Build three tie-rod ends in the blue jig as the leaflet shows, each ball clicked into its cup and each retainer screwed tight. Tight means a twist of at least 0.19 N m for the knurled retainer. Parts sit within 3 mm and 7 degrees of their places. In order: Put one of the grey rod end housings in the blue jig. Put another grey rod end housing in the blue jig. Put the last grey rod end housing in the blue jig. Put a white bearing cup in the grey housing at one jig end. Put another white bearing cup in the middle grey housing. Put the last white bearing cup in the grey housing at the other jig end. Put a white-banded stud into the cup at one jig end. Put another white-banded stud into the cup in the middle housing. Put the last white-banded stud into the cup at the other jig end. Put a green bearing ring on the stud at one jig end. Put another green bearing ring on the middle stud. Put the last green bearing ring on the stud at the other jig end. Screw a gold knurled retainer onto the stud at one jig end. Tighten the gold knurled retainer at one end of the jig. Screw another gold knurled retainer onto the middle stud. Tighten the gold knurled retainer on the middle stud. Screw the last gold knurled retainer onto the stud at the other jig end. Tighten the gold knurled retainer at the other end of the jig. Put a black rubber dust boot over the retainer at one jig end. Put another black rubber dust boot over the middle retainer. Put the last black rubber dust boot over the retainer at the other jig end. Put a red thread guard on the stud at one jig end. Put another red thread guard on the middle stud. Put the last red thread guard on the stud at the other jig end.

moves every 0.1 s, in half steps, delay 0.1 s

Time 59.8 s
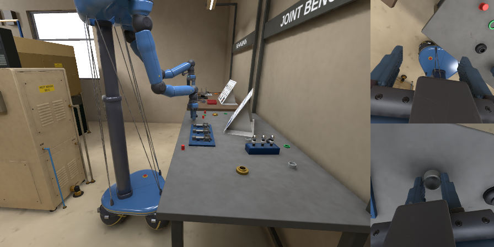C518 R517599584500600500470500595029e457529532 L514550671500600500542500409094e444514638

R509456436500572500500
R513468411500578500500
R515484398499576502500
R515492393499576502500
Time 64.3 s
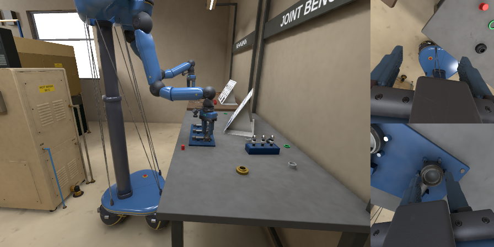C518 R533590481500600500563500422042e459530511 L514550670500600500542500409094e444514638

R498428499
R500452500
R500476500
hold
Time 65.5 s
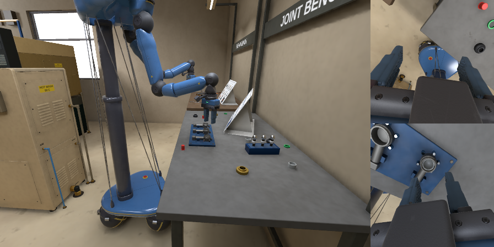C518 R537574480500600499564499423042e463530507 L513550668500600500544500410094e445514635

B501460519
R502502497 B501455521
B501450524
B502447526
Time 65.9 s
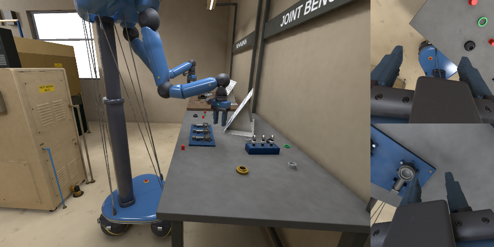C518 R550574470500600500569500427042e473530495 L515550657500600500550500413094e448514622

B502445526
B501444526
B501445526
B502447526
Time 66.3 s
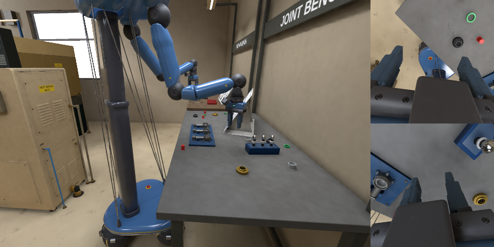C518 R569574461500600500575500433042e489530480 L518550645500600500557500418094e454514604

B502450524
B501454522
B501459520
B501465517
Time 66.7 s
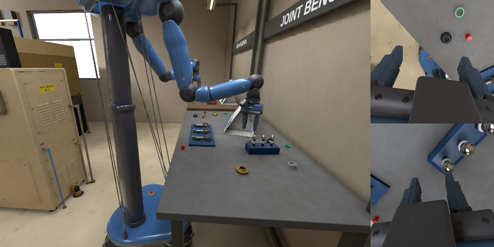C518 R585574454500600500579500439042e505530467 L522550634500600500562500422094e461514588

B500472513
B500479510
B500487507
hold
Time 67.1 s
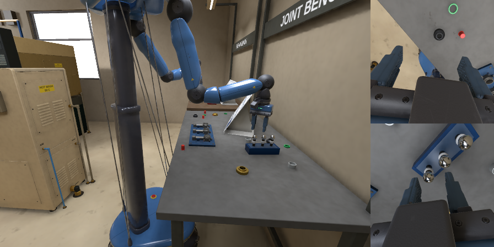C518 R594575451500600500581500442042e515530460 L524550628500600500565500424094e465514579

hold
hold
hold
hold
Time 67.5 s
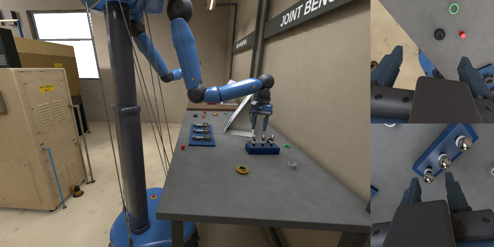C518 R594574452500600500582500442042e516530460 L523550629500600500566500424094e466514578

hold
R500488503
R499478514500498500504
R500502543500488500500
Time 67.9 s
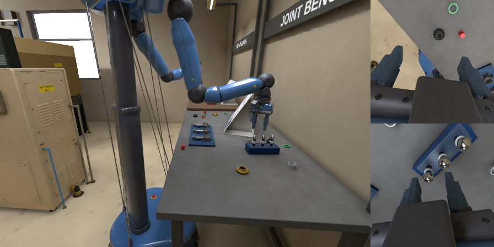C518 R594573452500600500582500442042e516530460 L524550628500600500565500424094e466514578

R500534568500480500500
R501554581500476500500
R502560582500476500500
R502562580500478500500
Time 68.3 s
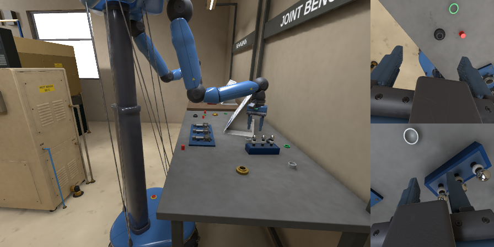C518 R594581467500600499590500455046e515530462 L524550628500600500565500424094e466514578

R502556572501478498500
R500542556501484498500
R500526536500490500500
R499512517
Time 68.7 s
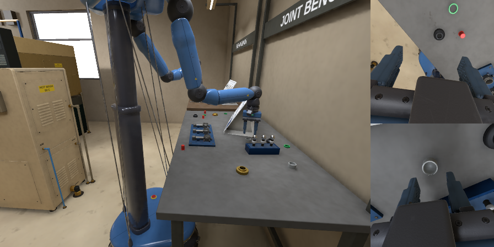C518 R595592481500600499595500468046e516530466 L524550628500600500565500424094e466514578

hold
R500500500503500500500
hold
hold
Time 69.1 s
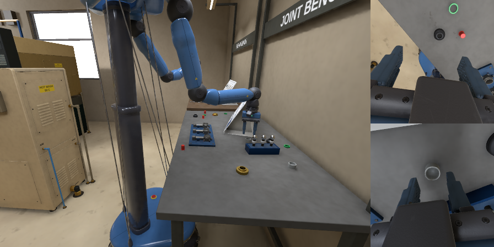C518 R595593483500600500595500469046e517529466 L524550628500600500565500424094e466514578

R500506500
R500516500
R498526499
R498532499
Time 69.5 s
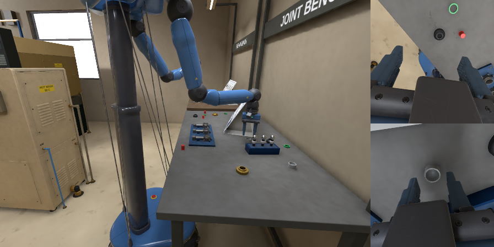C518 R595595483500600500595500469046e517529466 L524550628500600500565500424094e466514578

R498528499
R501518498500500500460
R501510498500500500460
R500504500500500500460
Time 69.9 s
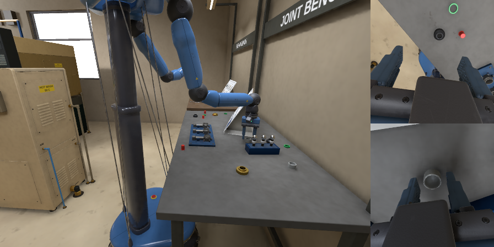C518 R595601482500600500595500469046e517529466 L524550628500600500565500424094e466514578

hold
hold
R498500499500500500463
hold
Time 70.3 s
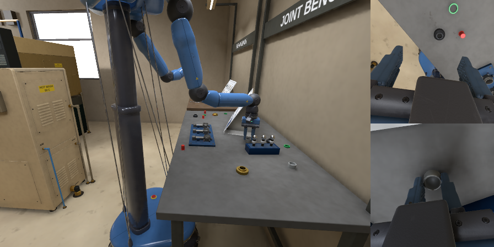C518 R595601482500600500595500469030e518529466 L524550628500600500565500424094e466514578

hold
hold
R499484502500496500500
R493470502500490500500
R465468506500484500500
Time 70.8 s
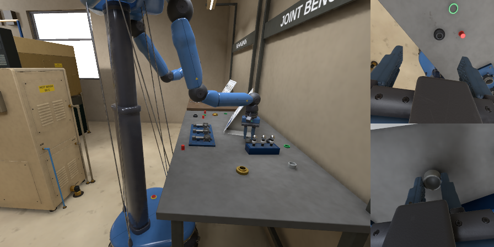C518 R594599483500600500596500472029e517529466 L524550628500600500565500424094e466514578

R433472509500478500500
R410478512500474500500
R401484514500474500500
R400488519500474500500
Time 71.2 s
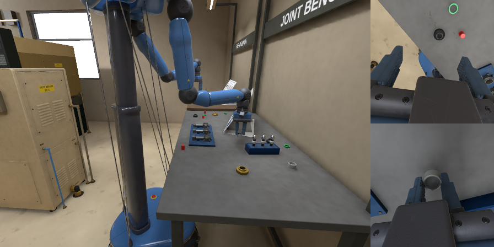C518 R579593485500600500599500488029e504532464 L524550628500600500565500424094e466514578

R403488524500474500500
R408488535500474503500
R412488546500472503500
R417488555502472501500
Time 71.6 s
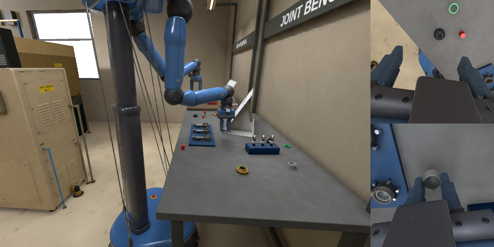C518 R558590491500600499600500509029e487532458 L524550628500600500565500424094e466514578

R422486561502474501500
R426488564502476501500
R432490561502478501500
R450492545502482501500
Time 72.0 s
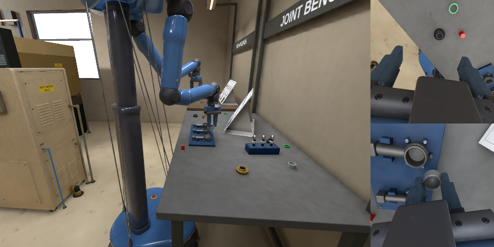C518 R541587504501600500596499528029e483530450 L524550628500600500565500424094e466514578

R468494528500488503500
R485496513
R496498505
hold
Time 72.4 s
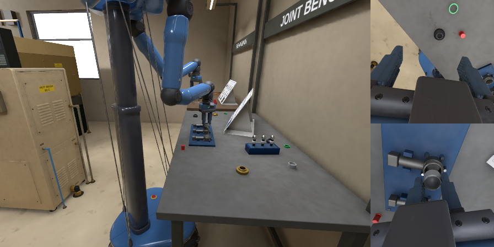C518 R535586510500600500594500535029e484530448 L524550628500600500565500424094e466514578

hold
R500512500
R500522503
R502526501
R500524500
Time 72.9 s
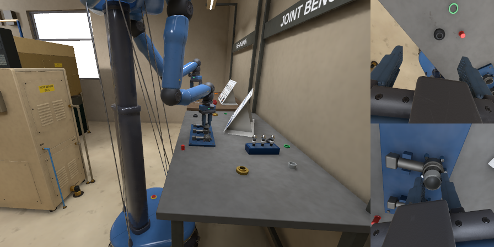C518 R535589510500600500594501535029e485530449 L524550628500600500565500424094e466514578

R498522499
R500518500
R500510500
R500502500501500498500
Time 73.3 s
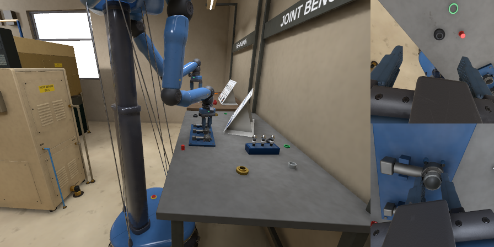C518 R535594510500600500594501535029e485530449 L524550628500600500565500424094e466514578

hold
hold
R500500500500500500515
R500500500500500500513
hold
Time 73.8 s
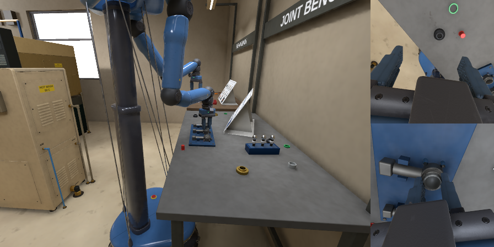C518 R535594510500600500594500535029e484530448 L524550628500600500565500424094e466514578

hold
hold
hold
R500496500
R500484500500504500500
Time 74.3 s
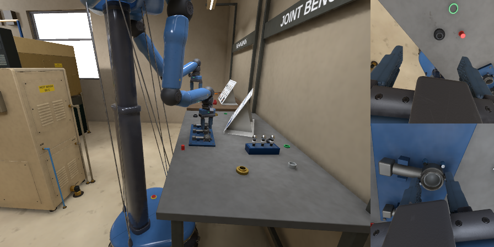C518 R535594510500600500594500535042e484530449 L524550628500600500565500424094e466514578

R500466500500508500500
R502438497500514500500
R509418489500520500500
R527424468500524500500
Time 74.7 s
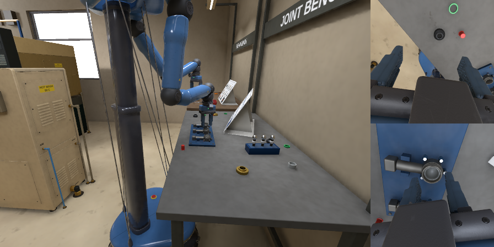C518 R536586510500600500596500529042e484530448 L524550628500600500565500424094e466514578

R546440447499528502504
R560466432499528502500
R566490424498524499500
R568500421498522499500
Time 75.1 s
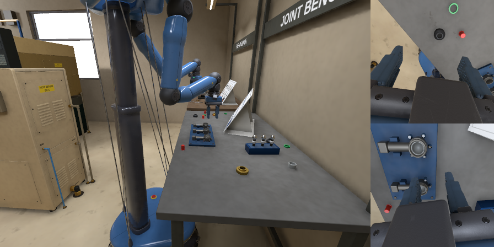C518 R545573500500600501600500509042e483531452 L524550628500600500565500424094e466514578

R571502421498522499500
R571502421498522499500
R569502420498522499500
R569502420498522499500
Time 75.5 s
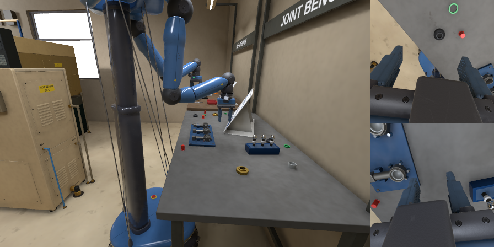C518 R560573482500600501600500492046e485531458 L524550628500600500565500424094e466514578

R569502420498524499500
R571502418498524499500
R571502421497522500500
R571502421497522500500
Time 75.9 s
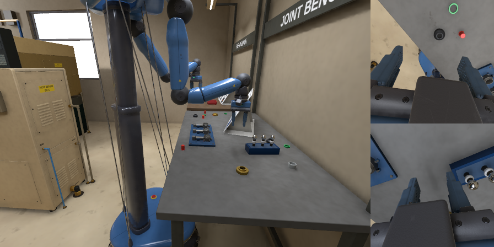C518 R575574465500600501597500475046e497532462 L524550628500600500565500424094e466514578

R569502420498522499500
R569502420498522499500
R569502420498522499500
R569500420498522499500
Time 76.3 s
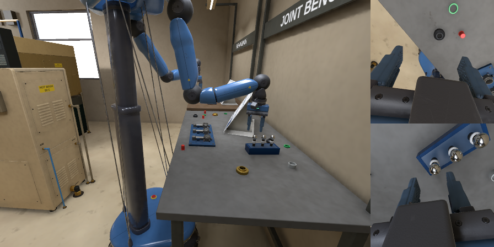C518 R590574448500600500591500459046e513530459 L524550628500600500565500424094e466514578

R569500420498522499500
R571502421498522499500
R571504421500524500500
R567512423500524500500
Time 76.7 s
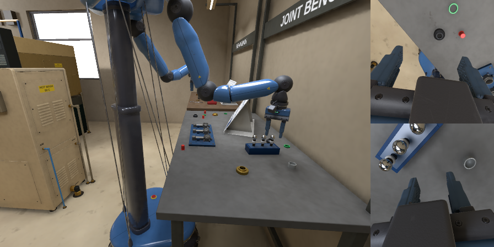C518 R606575430500600500583500444046e529525452 L524550628500600500565500424094e466514578

R562528429498526499500
R546554447498526499500
R527572468498526499500
R512564484500518497500
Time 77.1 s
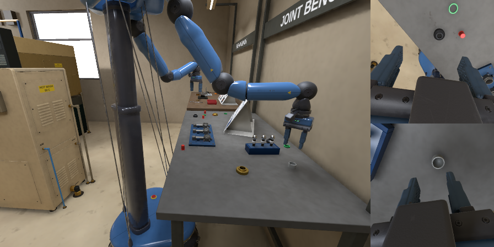C518 R619582416499600500571501429046e544515443 L524550628500600500565500424094e466514578

R504542495500510497500
R500520500
R499506502498502499500
hold
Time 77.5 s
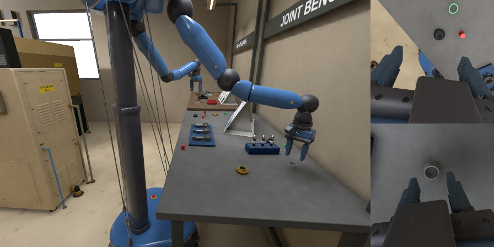C518 R620592414500600500563500423046e548512441 L524550628500600500565500424094e466514578

hold
R500510500
R500520500
R499528502
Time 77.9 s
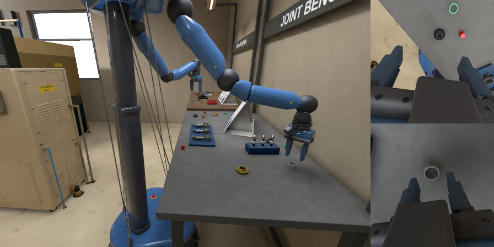C518 R620593414500600500563500422046e548512441 L524550628500600500565500424094e466514578

R497534500
R498528499
R500518500500500500460
R500510500500500500460
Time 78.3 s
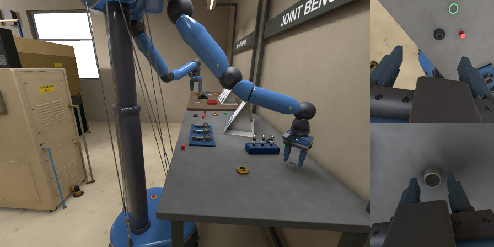C518 R620600414500600500563500422046e551510440 L524550628500600500565500424094e466514578

R500504500500500500460
hold
R500500500500500500460
R499500502500500500470
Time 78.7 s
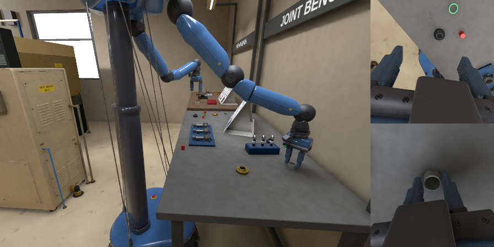C518 R620601414500600500563500422030e552509440 L524550628500600500565500424094e466514578

hold
hold
hold
R498484499500496500500
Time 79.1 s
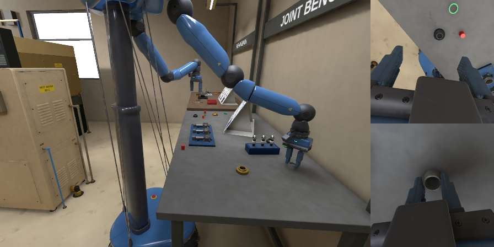C518 R620601414500600500563500422029e552509440 L524550628500600500565500424094e466514578

R498464499500492500500
R496436502500484500500
R487416507500476500500
R459424521500472500500
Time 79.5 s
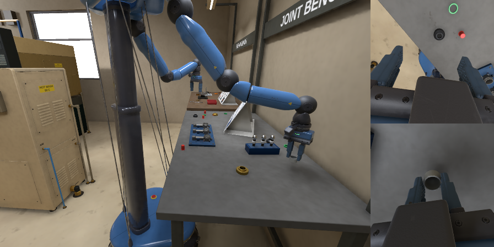C518 R619591414501600500570499429029e547513442 L524550628500600500565500424094e466514578

R432444536502468501500
R416472546502470501500
R408494550500474503500
R406504554500474503500
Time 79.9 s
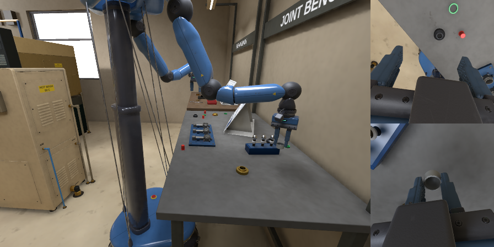C518 R604580423501600500584499446029e531524448 L524550628500600500565500424094e466514578

R409506556500474500500
R416506564500474500500
R422506571502474501500
R434506583502474501500
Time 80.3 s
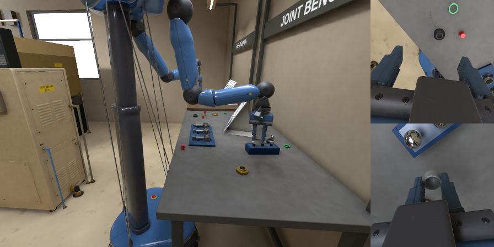C518 R585581436501600500593499463029e510531457 L524550628500600500565500424094e466514578

R448506591502476501500
R454506596502476501500
R457506595500476500500
R458506597500476500500
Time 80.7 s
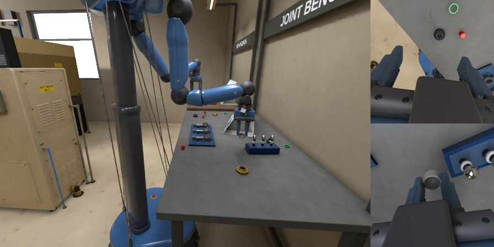C518 R573582456500600500598500482029e495532462 L524550628500600500565500424094e466514578

R460506598502476501500
R457506598502476501500
R457504598503476500500
R458506597503474500500
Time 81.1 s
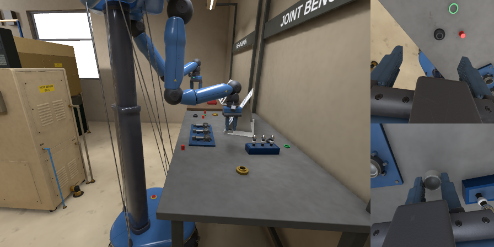C518 R564584477500600499600500500029e487532460 L524550628500600500565500424094e466514578

R460506598502474501500
R459506599502476501500
R459504599502476501500
R459504599502476501500
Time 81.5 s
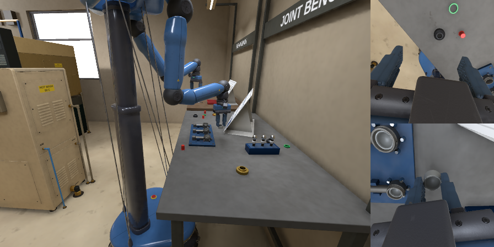C518 R554585499501600499598500520029e486531456 L524550628500600500565500424094e466514578

R460506598502476501500
R460506601502476501500
R460504601502476501500
R460504598502476501500
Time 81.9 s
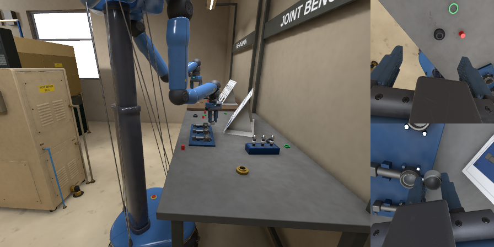C518 R545586520500600499593500537029e493532459 L524550628500600500565500424094e466514578

R462504589502478501500
R472504569502482501500
R483502545502490501500
R491500521502496501500
